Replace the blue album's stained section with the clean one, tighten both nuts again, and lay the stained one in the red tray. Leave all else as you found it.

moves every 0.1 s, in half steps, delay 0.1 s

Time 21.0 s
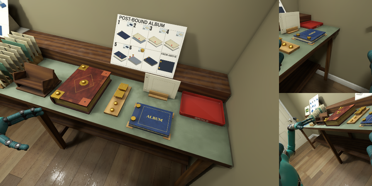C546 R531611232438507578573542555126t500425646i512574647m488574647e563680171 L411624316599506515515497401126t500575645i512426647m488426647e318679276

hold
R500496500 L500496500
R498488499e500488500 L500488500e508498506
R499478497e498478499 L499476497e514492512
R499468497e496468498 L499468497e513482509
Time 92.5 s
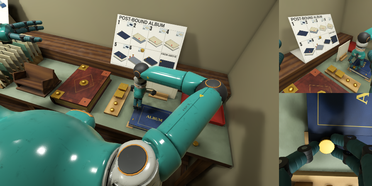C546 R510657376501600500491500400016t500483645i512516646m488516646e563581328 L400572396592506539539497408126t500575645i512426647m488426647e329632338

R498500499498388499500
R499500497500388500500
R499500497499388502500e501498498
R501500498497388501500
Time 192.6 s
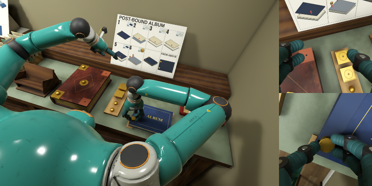C546 R503658354500600501599499517015t500484645i512516646m488515646e570593321 L468607418534579551583500445066t500542645i512459647m488459646e378589385

R500500500500534500500i500483493
R500500500500518500500
R501498498500508500500
hold
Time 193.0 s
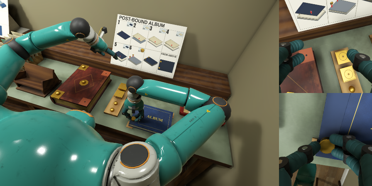C546 R503658354501600501600499496014t500484645i512514646m488516646e570594321 L468607418534579551583500445066t500542645i512459647m488459646e378589385

hold
Rt500517493i500489496m500486495
Rt500506498i500496499m500495499
Rt500499500i500501500m500501500
Rt500498500i500502500m500502500
Rt500497500i500503500m500503500
R500500500t500497500i500504500m500504500
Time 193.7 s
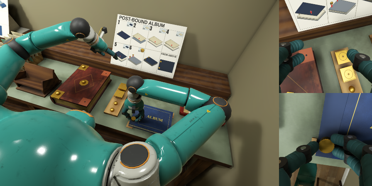C546 R503657354501600501600499495019t500481646i512516646m488518647e570594320 L468607418534579551583500445066t500542645i512459647m488459646e378589385

Rt500493500i500508500m500507500
Ri500508500m500505500
Ri500506500m500504500
hold
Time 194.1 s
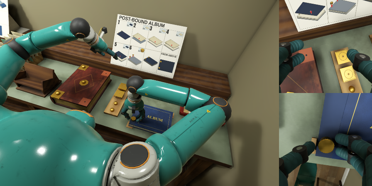C546 R503657354501600501600499495032t500475646i512524646m488524647e570594320 L468607418534579551583500445066t500542645i512459647m488459646e378589385

hold
hold
R507480499t500498500i500502500m500502500e505480494
R519462499t500497500i500503500m500503500
R552464496500498500500
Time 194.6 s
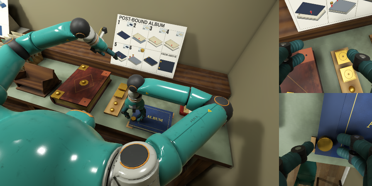C546 R504654354501600501600499495036t500473646i512526647m488526647e570592320 L468607418534579551583500445066t500542645i512459647m488459646e378589385

R584480490
R603490488500496500500
R608496487498494499500
R609500489498494499500
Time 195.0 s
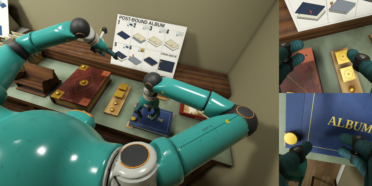C546 R526650352500600501600500498040t500471646i512528647m488528647e581585301 L468607418534579551583500445066t500542645i512459647m488459646e378589385

R609500489
R609500489500496500500
R610500488500494500500t500499500m500501500
R608500487498494499500
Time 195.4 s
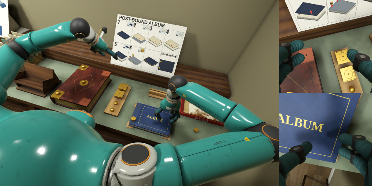C546 R549650349500600501600500502040t500471646i512528647m488528647e585580284 L468607418534579551583500445066t500542645i512459647m488459646e378589385

R610498488498496499500e503474447
R609498489500496500500
R608500488501494498500
R601508487499494497500
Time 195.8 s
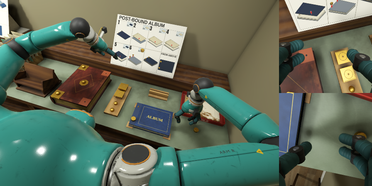C546 R570650347500600500600500505041t500470646i512528647m488529647e585577276 L467607418534579551583500445066t500542645i512459647m488459646e378589385

R591512491498494499500
R559524495500494500500
R527534496
R507524499501498498500
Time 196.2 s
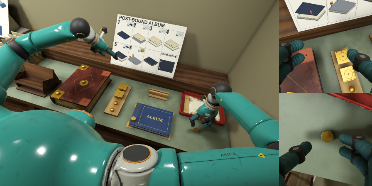C546 R586654346499600500600501509041t500470646i512528647m488529647e585577273 L468607418534579551583500445066t500542645i512459647m488459646e378589385

hold
hold
R498500499
R498504499t500501500m500499500
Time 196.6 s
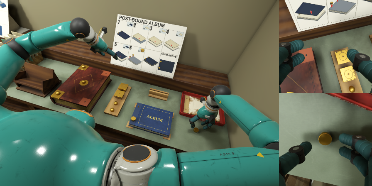C546 R586656346500600501600500510041t500470646i512528647m488529647e586578273 L468607418534579551583500445066t500542645i512459647m488459646e378589385

R499518497498500499500t500504499i500497499m500497499
R498534495t500504500i500497500m500496500
R497538496t500503500i500498500m500498500
R498532499t500506498i500495499m500495499
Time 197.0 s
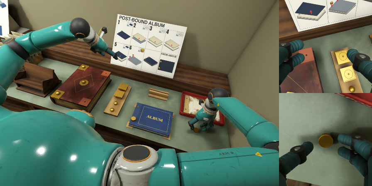C546 R586661345501600500600499510036t500473645i512526646m488526646e586579274 L468607418534579551583500445066t500542645i512459647m488459646e378589385

R500518500t500502500i500499500m500499500
R500506500t500506499i500496499m500495499
Rt500498501i500501501m500501501
Rt500502501i500497501m500497501
Rt500509501i500490501m500490501
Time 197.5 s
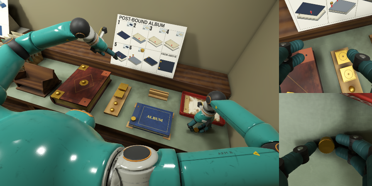C546 R586664345501600500600499510029t500477645i512524646m488523646e586581275 L468607418534579551583500445066t500542645i512459647m488459646e378589385

Rt500505500i500495500m500495500
Rt500506499i500496499m500495499
Rt500509496i500493497m500493497
Rt500512495i500491497m500490496
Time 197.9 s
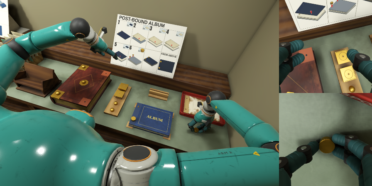C546 R586664345500600500600500510019t500482646i512518647m488518647e586581275 L467607418534579551583500445066t500542645i512459647m488459646e378589385

hold
hold
R500478500
R497452501499496502500
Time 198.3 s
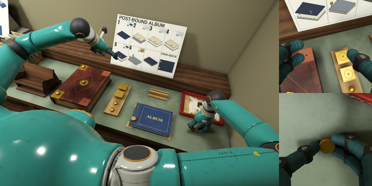C546 R586664345501600500600499510016t500484645i512517646m488517646e586581275 L468607418534579551583500445066t500542645i512459647m488459646e378589385

R479434509499480502500
R456432520500460500500
R430454531500440500500
R409482540499426502500e498508546
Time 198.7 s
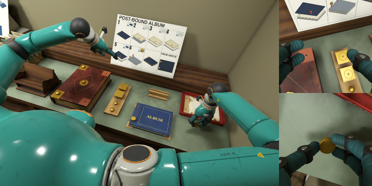C546 R581652347500600500597500525016t500484645i512517646m488517646e585577274 L468607418534579551583500445066t500542645i512459647m488459646e378589385

R398496544499422502500e497514557
R397496546500422500500e494516563
R398498544499422502500
R398496544499420502500
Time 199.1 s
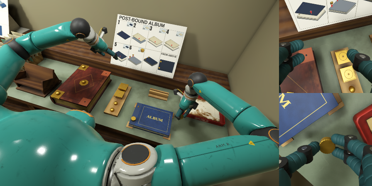C546 R561649356500600500568500573016t500484645i512517646m488517646e585580286 L468608418534579551583500445066t500542645i512459647m488459646e378589385

R398498544501420503500
R396498543501420503500
R396498543500422500500
R398498544500422500500
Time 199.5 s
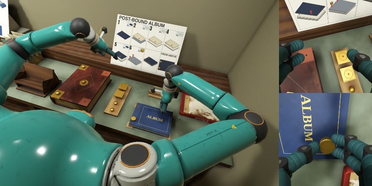C546 R536649366500600500507500600016t500484644i512517646m488517646e578587308 L468607418534579551583500445066t500542645i512459647m488459646e378589385

R404498542502420501500
R413496538502422501500
R429498528500434500500
R451498520500450500500e468498540
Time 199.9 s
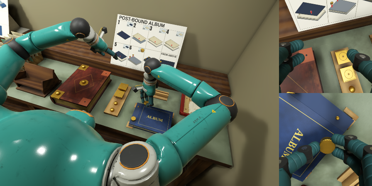C546 R518648374500600500457500590016t500484644i512517646m488517646e570589320 L468607418534579551583500445066t500542645i512459647m488459646e378589385

R475500509499472502500
hold
hold
hold
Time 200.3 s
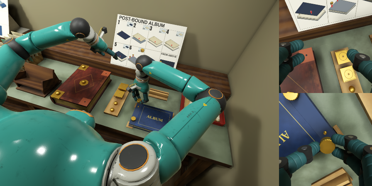C546 R511648376499600499437500577016t500484644i512517646m488517646e566589326 L468607418534579551583500445066t500542645i512459647m488459646e378589385

hold
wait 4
R497516496501500498500
R496532491
R496536491
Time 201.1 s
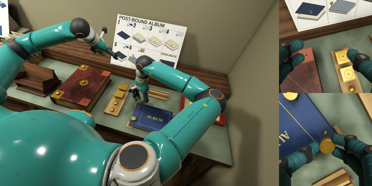C546 R511649376500600500437500578016t500484644i512517646m488517646e566590325 L468607418534579551583500445066t500542645i512459647m488459646e378589385

R498528495503500499500
R499516497
hold
hold
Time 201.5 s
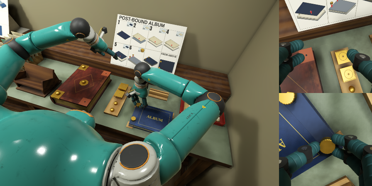C546 R510655374501600501437500578016t500484644i512517646m488517646e566593325 L468607418534579551583500445066t500542645i512459647m488459646e378589385

hold
R498502499
R498504499
R500506500
R500506500
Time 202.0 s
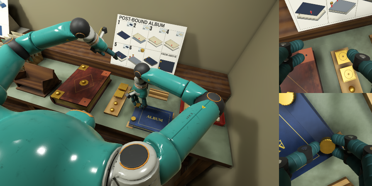C546 R510656374500600501437500578016t500484644i512517646m488517646e566593325 L468607418534579551583500445066t500542645i512459647m488459646e378589385

R500506500
hold
hold
hold
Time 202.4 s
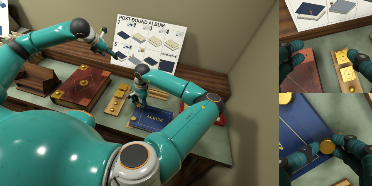C546 R510657375500600501437500578016t500484644i512516646m488517646e566594325 L468607418534579551583500445066t500542645i512459647m488459646e378589385

R498500499500506500500t500512496i500491497m500489497
R498500499500536500500t500513495i500490496m500488496
R498498499500568500500t500514495
R498500499500584500500
R498500499500588500500
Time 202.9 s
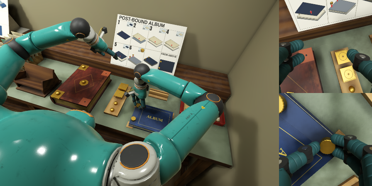C546 R510657375501600501459500591015t500484645i512516646m488517646e566594325 L468607418534579551583500445066t500542645i512459647m488459646e378589385

R498500499502588501500
R498500499502588501500
R498500499500590500500
R499500502500588500500
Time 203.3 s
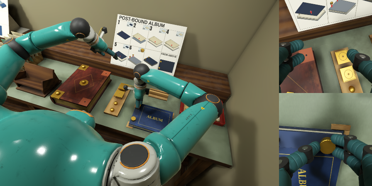C546 R510657375501600501523499597015t500484645i512516646m488517646e566596325 L468607418534579551583500445066t500542645i512459647m488459646e378589385

R499500502500588500500
R499500502502588501500
R500500500502588501500
R500500500502588501500
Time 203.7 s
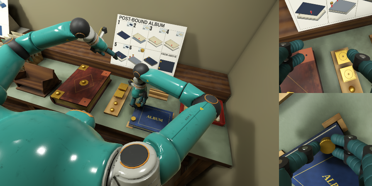C546 R509657375501600500578499563015t500484645i512516646m488517646e565597326 L468607418534579551583500445066t500542645i512459647m488459646e378589385

R502500501500588500500
R502500501500588500500
R502500501500590500500
R502500501500590500500
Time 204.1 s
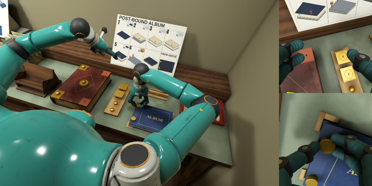C546 R509657375501600500600499502015t500484645i512516646m488517646e565598326 L467607418534579551583500445066t500542645i512459647m488459646e378589385

R503500499501588498500
R503502499503588499500
R503502499502588501500
R503500499500588500500
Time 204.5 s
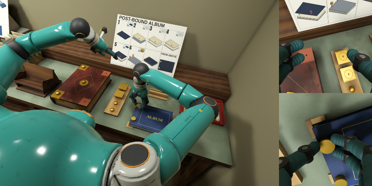C546 R509657376501600500580499440015t500484645i512516646m488516646e565600326 L467607418534579551583500445066t500542645i512459647m488459646e378589385

R503500499500588500500
R502500496500588500500
R502500496500588500500
R502502496500588500500
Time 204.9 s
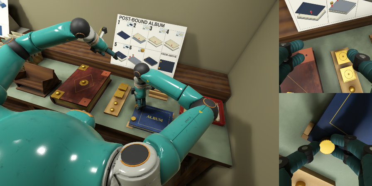C546 R510657376501600500527500404015t500484645i512515645m488516646e565601325 L468607418534579551583500445066t500542645i512459647m488459646e378589385

R502502496500588500500
R502500496500588500500
R502500496500588500500t500515493i500492497
R500502496500588500500
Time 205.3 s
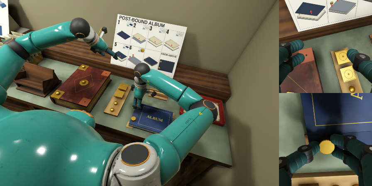C546 R510657376500600500462500407015t500483645i512515645m488516646e565603325 L468607418534579551583500445066t500542645i512459647m488459646e378589385

R500502496500588500500
R500502496500588500500
R500500496500588500500
R500502496500586500500
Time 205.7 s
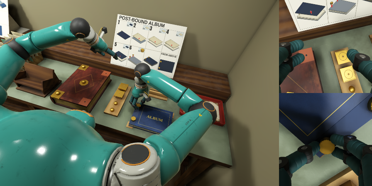C546 R510657375500600500413500450015t500484645i512515645m488516646e565605325 L468607418534579551583500445066t500542645i512459647m488459646e378589385

R498502495501588498500
R497502496501588498500
R497502496502582501500
R499500497502552501500
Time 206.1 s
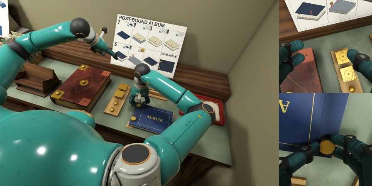C546 R510657375501600500401501513015t500484645i512515645m488516646e564607324 L468607418534579551583500445066t500542645i512459647m488459646e378589385

R499500497500518500500
hold
hold
R498502499500500500500t500507497i500496499m500494498
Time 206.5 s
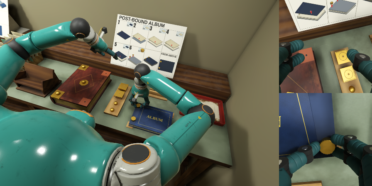C546 R510657375501600501407501536015t500484645i512516645m488517646e565608324 L468607418534579551583500445066t500542645i512459647m488459646e378589385

R498502499500494500500t500499500i500499500m500499500
R498500499497456501500t500499500i500502500m500502500
R498500499497414501500t500498500i500503500m500503500
R500500500500392500500t500497500i500504500m500503500
R499500502500388500500i500502500
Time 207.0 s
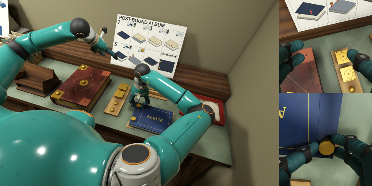C546 R510657375500600500400500505020t500481645i512517646m488519647e565607324 L468607418534579551583500445066t500542645i512459647m488459646e378589385

R499500502498390499500
R499500502498390499500
R501498503500390500500
R499498502499388502500
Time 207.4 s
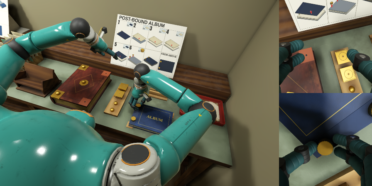C546 R510657375501600500429500430024t500479645i512519646m488521646e565605325 L468607418534579551583500445066t500542645i512459647m488459646e378589385

R498500499497388501500
R499500502500388500500i500501500m500501500
R499500502500390500500t500499500
R498500499500390500500
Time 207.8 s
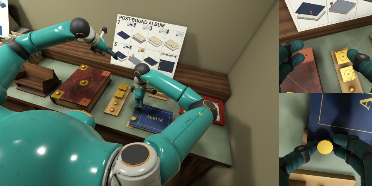C546 R510657375500600500514500401025t500479645i512519646m488521647e565602325 L468607418534579551583500445066t500542645i512459647m488459646e378589385

R498500499499390502500i500502501
R500500500499388502500
R500500500500388500500t500499500
R500498500500390500500
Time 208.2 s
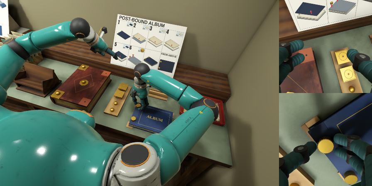C546 R510657375500600500583500444027t500478645i512521646m488521647e565601325 L468607418534579551583500445066t500542645i512459647m488459646e378589385

R500498500500390500500i500501500
R500500500500388500500
R501500498500388500500
R501500498500390500500
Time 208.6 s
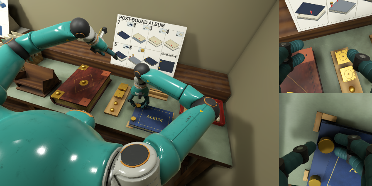C546 R510657375500600500599500512028t500477645i512522647m488521647e565599325 L468607418534579551583500445066t500542645i512459647m488459646e378589385

R500500500500390500500
R500500500498390499500
R500500500498388499500
R500500500499388502500t500503500i500496500m500496500
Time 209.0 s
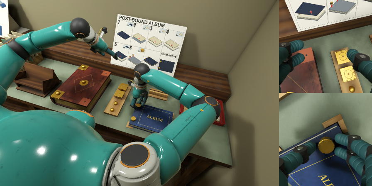C546 R510657375500600500559500581028t500477645i512522647m488521647e566598325 L468607418534579551583500445066t500542645i512459647m488459646e378589385

R503500499499390502500t500510500i500495500m500495500
R503500499500390500500t500507500
R500500500500388500500i500495500m500495500
R501500503500396500500t500498500i500495500m500499500
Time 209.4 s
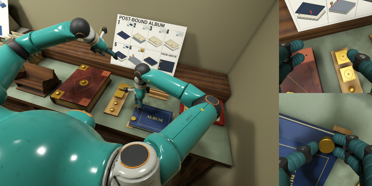C546 R510657375500600500480500598019t500482646i512518647m488518647e566597325 L468607418534579551583500445066t500542645i512459647m488459646e378589385

R501500503500434500500t500504499i500498499m500497499
R500500500500482500500t500510497i500496498m500495498
R500500500500540500500t500513495i500495497m500494497
R498500499500586500500t500511496m500495498
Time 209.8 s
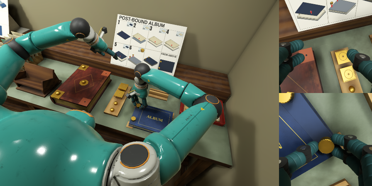C546 R510657375500600500436500577018t500482646i512517647m488516646e566596325 L468607418534579551583500445066t500542645i512459647m488459646e378589385

R497500501500608500500i500494498m500494498
R497500501500610500500t500510496i500493498m500493498
R499500502500612500500t500512496i500492498m500492498
R499500502500610500500t500513495i500491497m500491497
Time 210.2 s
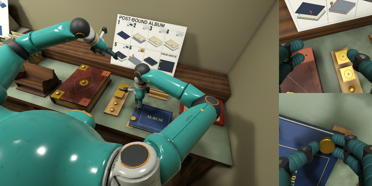C546 R510657375500600500503500600016t500483645i512517646m488516646e566598325 L468607418534579551583500445066t500542645i512459647m488459646e378589385

R499500502500610500500t500514495m500491497e499498502
R500500500501612498500
R500498500501612498500
R500500500500612500500
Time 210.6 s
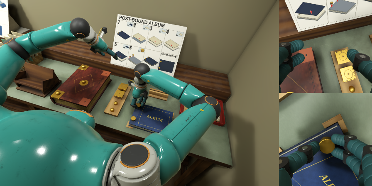C546 R510657375500600500575500566016t500484645i512517646m488516646e565598325 L468607418534579551583500445066t500542645i512459647m488459646e378589385

R502500501500612500500
R502500501500612500500t500512495m500492497
R502500501501610498500t500513494m500491497
R503500499501610498500
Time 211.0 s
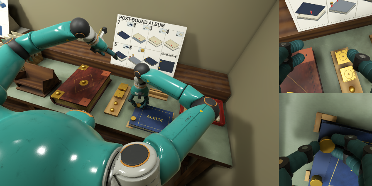C546 R509657375500600500599500489016t500484646i512517646m488516646e565600325 L467607418534579551583500445066t500542645i512459647m488459646e378589385

R503500499500612500500
R501500498500612500500
R501500498500612500500
R502500496500610500500
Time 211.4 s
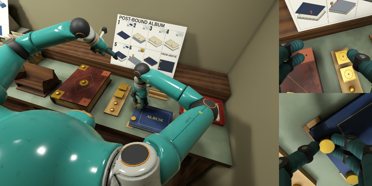C546 R510657376500600500550500414016t500483645i512517646m488516646e565602325 L468607418534579551583500445066t500542645i512459647m488459646e378589385

R502500496498610499500
R502500496498610499500e500502500
R501500498500612500500
R502500496500612500500
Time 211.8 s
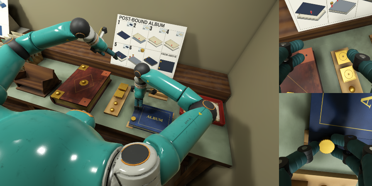C546 R510657376500600499481499402016t500483645i512516646m488515646e565603325 L468607418534579551583500445066t500542645i512459647m488459646e378589385

R500500496500610500500
R499500497500610500500
R499500497500610500500
R499498497500612500500
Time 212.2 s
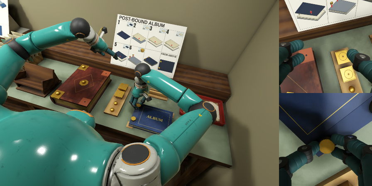C546 R510657376500600500415500448016t500483645i512516646m488516646e565605325 L468607418534579551583500445066t500542645i512459647m488459646e378589385

R499500497500612500500
R497500496500602500500
R496498498500564500500
R498500499500524500500
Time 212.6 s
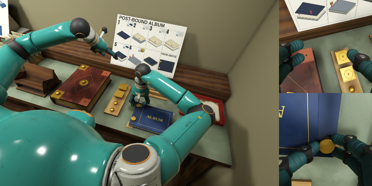C546 R510657375500600500403500525016t500483645i512516646m488516646e565608324 L468607418534579551583500445066t500542645i512459647m488459646e378589385

hold
hold
R498498499500500500500t500510496i500494498m500494498
R498498499500494500500t500504499i500498499m500498499
R497500501500456500500t500499500i500501500m500501500
